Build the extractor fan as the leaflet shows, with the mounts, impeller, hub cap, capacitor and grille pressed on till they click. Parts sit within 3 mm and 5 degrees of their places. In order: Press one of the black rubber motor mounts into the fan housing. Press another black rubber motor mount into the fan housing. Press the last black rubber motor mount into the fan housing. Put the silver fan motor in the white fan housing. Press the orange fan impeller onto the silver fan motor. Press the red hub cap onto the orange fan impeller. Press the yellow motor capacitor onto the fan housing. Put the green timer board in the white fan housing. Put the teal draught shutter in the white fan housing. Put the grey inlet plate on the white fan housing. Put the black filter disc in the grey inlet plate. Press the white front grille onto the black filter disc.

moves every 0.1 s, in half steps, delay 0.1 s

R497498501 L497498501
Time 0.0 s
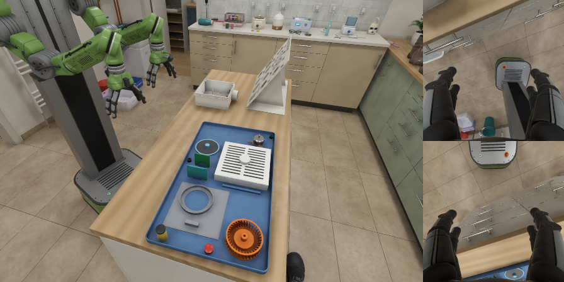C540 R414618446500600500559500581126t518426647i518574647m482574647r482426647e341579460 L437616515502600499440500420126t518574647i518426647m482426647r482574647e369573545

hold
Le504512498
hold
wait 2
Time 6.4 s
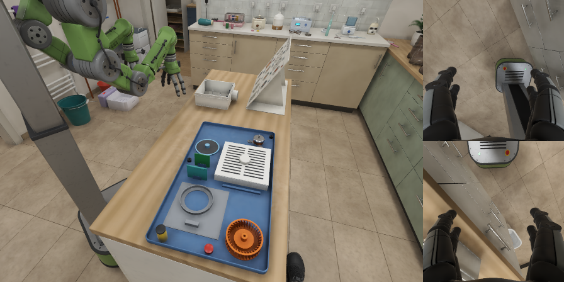C540 R452630517500600500433500574126t518428647i518572647m482572647r482429647e423592448 L388629554501600501567500425126t518574647i518426647m482426647r482574647e346587493

R552484429500486500500t500510500i500489500m500489500r500511500
R566490412501482498500t500507500i500489500m500489500r500510500
R571494403501480498500t500505500i500489500m500489500r500511500
R572496401500480500500t500505500i500489500m500489500r500511500
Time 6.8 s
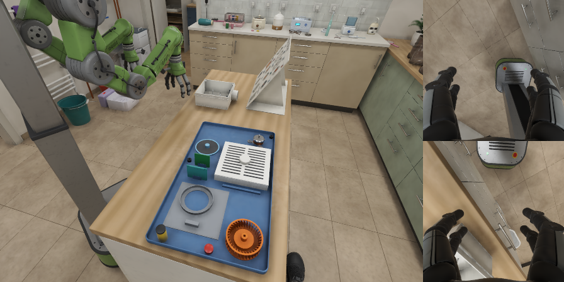C540 R463627502500600501425499566100t518441647i518557647m482557647r482443647e423591438 L388629554501600501567500425126t518574647i518426647m482426647r482574647e346587493

R569496404498480499500t500506500i500489500m500489500r500511500
R569496404498480499500t500507500i500489500m500489500r500511500
R567494403499480497500t500508500i500489500m500489500r500511500
R566494400499480497500t500509500i500489500m500489500r500511500
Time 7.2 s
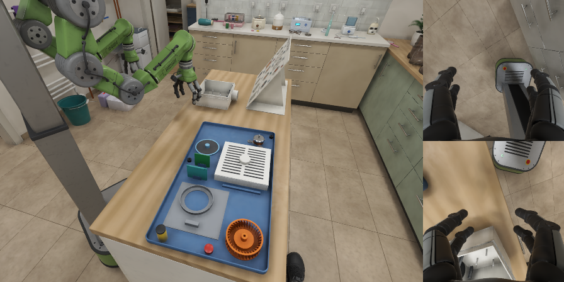C540 R477627483499600502416499555078t518449647i518543647m482543647r482457647e423590430 L389629554501600501567500425126t518574647i518426647m482426647r482574647e346587493

R565494399498480499500t500509500i500488500m500488500r500512500
R563496398498480499500t500509500i500488500m500488500r500512500
R558496395498480499500t500510500i500487500m500487500r500513500
R550496392499480497500t500512499i500488499m500488499r500512499
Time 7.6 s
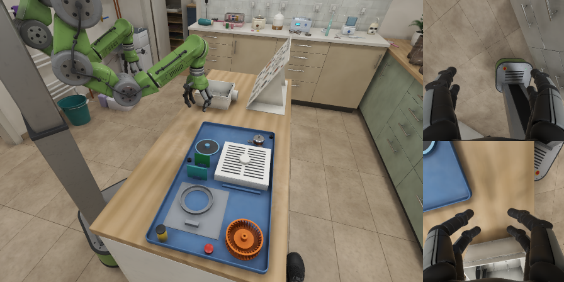C540 R490626462500600502409499542053t518460647i518529647m482529647r482470647e425587425 L389629553501600502567500425126t518574647i518426647m482426647r482574647e346587493

R540496388499480497500t500512499i500494499m500494499r500506499
R534496387499480497500t500512500i500495500m500495500r500505500
R527494384498480499500i500499500m500499500r500501500
R520494383498478499500t500507498i500486496m500486496r500514496
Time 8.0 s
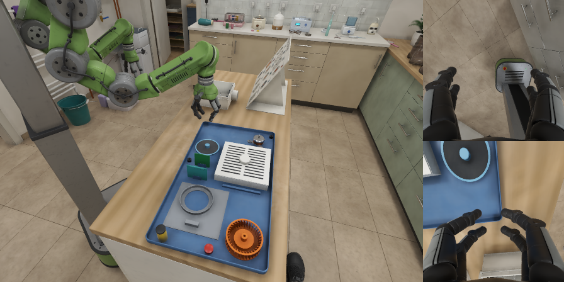C540 R498625440500600503404499529029t518476647i518520647m482520647r482479647e425585421 L389629553501600502567500425126t518574647i518426647m482426647r482574647e346587493

R512494382498478499500t500502500i500499500m500499500r500501500
R503496381498480499500t500505499i500495499m500495499r500505499
R495494381498480499500t500513496i500486494m500486494r500514494
R487494380498480499500t500500501i500502500m500502500r500499500
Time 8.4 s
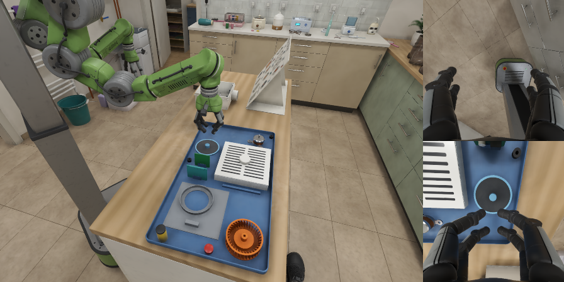C540 R500624419500600503401499516019t518480646i518515646m482515646r482485646e425583417 L389629553501600502567500425126t518574647i518426647m482426647r482574647e346587493

R474494381498480499500t500497502i500508503m500508503r500492503
R463494391500480500500i500512504r500489504
R458496414499484502500m500506502
R461496439497488501500t500499500
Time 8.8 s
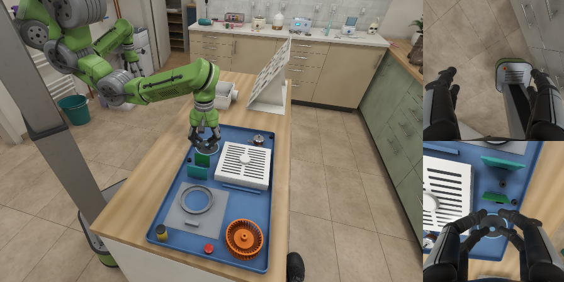C540 R494623393500600504400500500020t518482647i518518646m482518647r482482646e423579413 L389629553501600502567500425126t518574647i518426647m482426647r482574647e346587493

R476498468r500499500
hold
hold
Rm500503500r500497500
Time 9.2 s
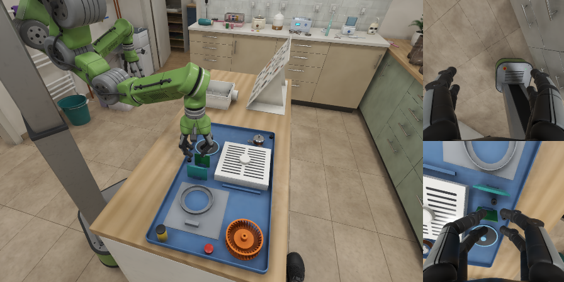C540 R490622387500600503400500496022t518481647i518519646m482519647r482481647e421579413 L388629553501600502567500425126t518574647i518426647m482426647r482574647e346587493

Rm500512501r500488501
Rm500518503r500482503
Rm500518502r500482502
Rm500518501r500482501
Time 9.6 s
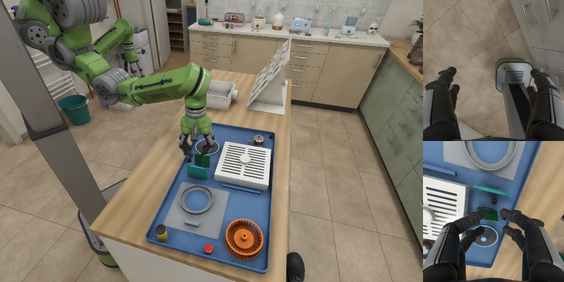C540 R490623387499600503400500496022t518481647i518519646m482532649r482468649e421579413 L389629553501600502567500425126t518574647i518426647m482426647r482574647e346587493

Rm500518499r500483499
Rm500518499r500484499
Rm500514499r500486498
Rm500510499
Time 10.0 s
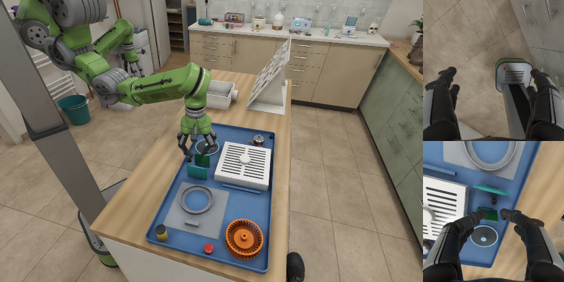C540 R490623388499600503400500496022t518481647i518519646m482554649r482448648e421579413 L389629553501600502567500425126t518574647i518426647m482426647r482574647e346587493

Rm500508499
Rm500507500
Rm500506500
Rm500505500
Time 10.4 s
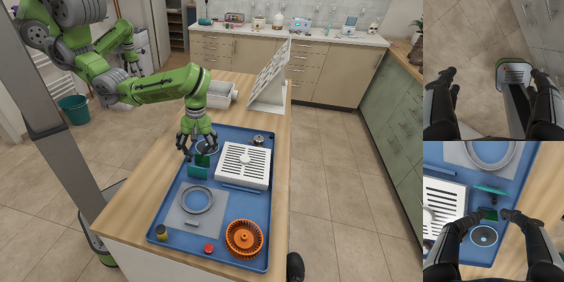C540 R490623387499600503400500496022t518481647i518519646m482563648r482442647e421579413 L389629553501600502567500425126t518574647i518426647m482426647r482574647e346587493

Rm500506499
Rm500507499
hold
R496498500m500503499
hold
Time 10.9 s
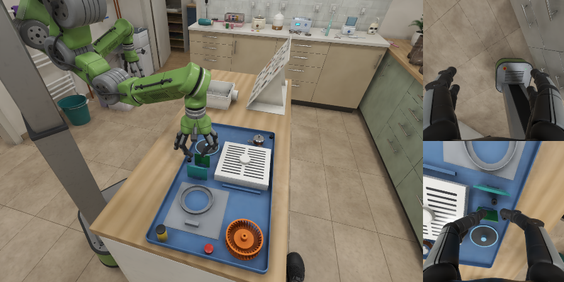C540 R490623387499600503400500496022t518481647i518519646m482574647r482442647e421578413 L389629553501600502567500425126t518574647i518426647m482426647r482574647e346587493

hold
hold
R497522501
R493546503
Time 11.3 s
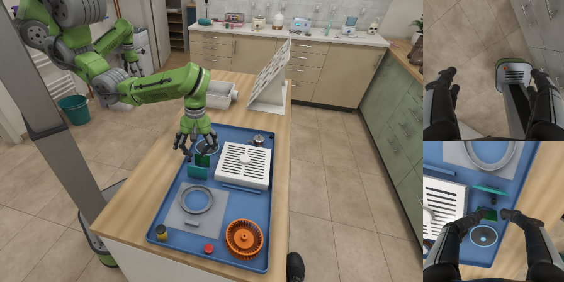C540 R490622387499600503400500496022t518481647i518519646m482574647r482442647e421578413 L389629553501600502567500425126t518574647i518426647m482426647r482574647e346587493

R493560503
R497562501
R498556499
R498544499
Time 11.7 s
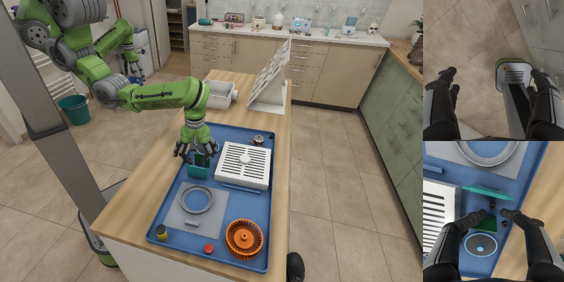C540 R489634388499600503400499496022t518481647i518519646m482574646r482441647e420584414 L389629553501600502567500425126t518574647i518426647m482426647r482574647e346587493

R498524499
R498508499
Rt500499500
Rt500498500i500501500
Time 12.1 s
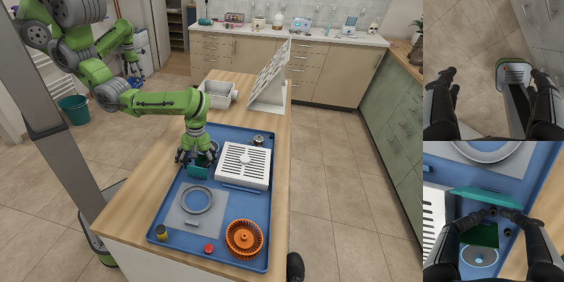C540 R489639388499600503400500496022t518481646i518519646m482574646r482441647e419587414 L389629553501600502567500425126t518574647i518426647m482426647r482574647e346587493

Rt500503501i500498500
hold
Ri500498501
hold
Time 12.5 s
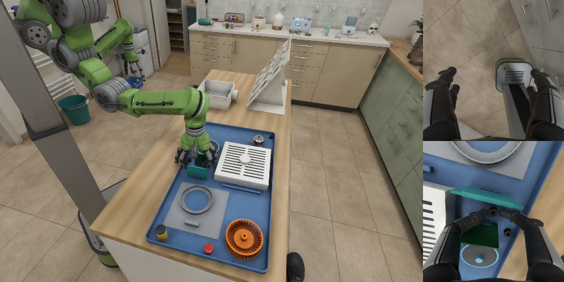C540 R489639388500600503400500496019t518483647i518517646m482574646r482441647e419587414 L389629553501600502567500425126t518574647i518426647m482426647r482574647e346587493

hold
Ri500499500
hold
hold
R497502501i500499500
hold
Ri500499500
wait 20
R497500501
hold
hold
hold
Rt500504500i500497500
Rt500504501
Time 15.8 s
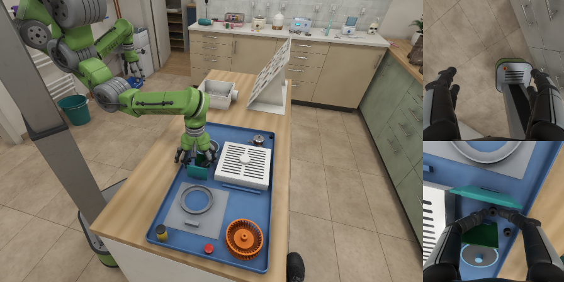C540 R489639388500600503400500496016t518484647i518515647m482574646r482441647e419587414 L389629553501600502567500425126t518574647i518426647m482426647r482574647e346587493

Rt500504500
Rt500505500i500497500
Rt500508498i500497500
Rt500509497
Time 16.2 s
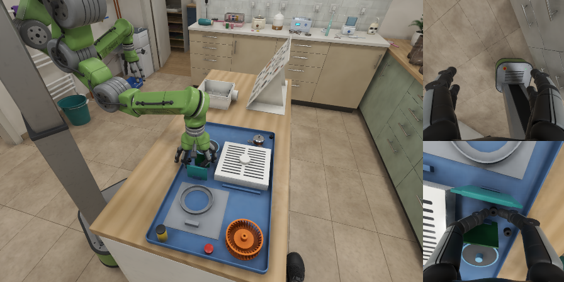C540 R489639388500600503400500496013t519486648i518515648m482574646r482441647e419587414 L389629553501600502567500425126t518574647i518426647m482426647r482574647e346587493

Rt500510495i500496499
Ri500495499
Rt499509496
Rt499509496i500495499
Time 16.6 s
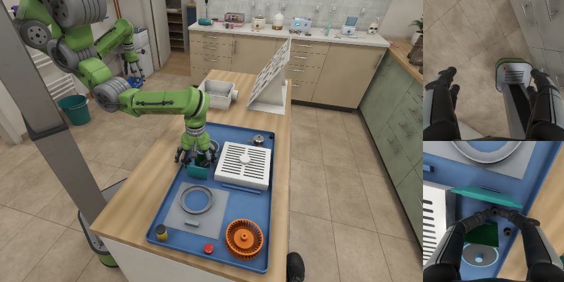C540 R489639388500600503400500496011t518490647i518517648m482574646r482441647e419587414 L389629553501600502567500425126t518574647i518426647m482426647r482574647e346587493

hold
Rt501509496
Rt501508497
hold
